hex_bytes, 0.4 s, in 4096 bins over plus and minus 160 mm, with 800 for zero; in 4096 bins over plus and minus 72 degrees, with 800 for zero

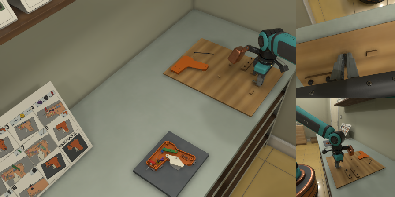R 447 1031 1059, 0 100 0, -62 0 -79, 8. Camera 1060, -3 73 69, 100 4 0

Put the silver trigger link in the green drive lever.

80680275E800800800EE6
